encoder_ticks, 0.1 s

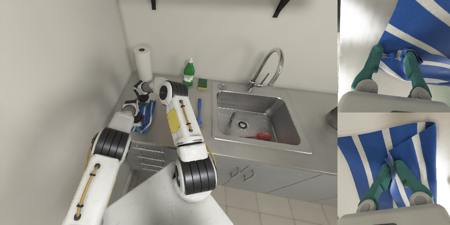R joints 25 69 29 66 -47 44 -125, 617 -281 932, 20 -12 -97, -63 -78 -4, 1. L joints -51 68 -21 61 26 51 82, 485 -168 935, 5 -5 -100, 82 -57 7, 36. Torso joints 762. Camera 6 -46 1657, 51 -35 -79, -57 -82 0
2337,2829,2382,2793,1519,2545,629,1,1472,2821,1806,2744,2339,2625,2980,36,762

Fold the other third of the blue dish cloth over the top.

2337,2829,2382,2793,1519,2545,629,0,1471,2821,1805,2743,2339,2625,2980,36,762
